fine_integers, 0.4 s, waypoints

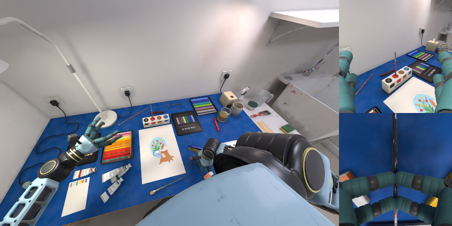R 190 -332 17, 0 1 -100, 90 -43 -1, 0, tips 19 -6 108, 19 6 109, -19 6 109, -19 -6 108. L 521 25 295, 38 -93 0, -93 -38 0, 112, tips 19 66 131, 19 -66 131, -19 -66 131, -19 66 131. Base. Head -34 49. Camera 116 -45 740, 54 -37 -75, -56 -83 0
19003,-33220,1741,-26450,-16774,-59,0,1857,-626,10831,1857,599,10873,-1857,609,10859,-1857,-629,10818,52135,2461,29501,14901,-10044,14850,11170,1857,6604,13107,1857,-6608,13105,-1857,-6605,13106,-1857,6607,13105,0,0,0,-5986,8516

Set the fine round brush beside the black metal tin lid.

23922,-39506,2139,-29657,-10186,-89,39,1857,-456,10726,1857,301,10578,-1857,311,10563,-1857,-425,10634,52119,2471,29508,14898,-10044,14852,11170,1857,6605,13107,1857,-6608,13105,-1857,-6608,13105,-1857,6605,13106,11,4,-1,-5983,8516
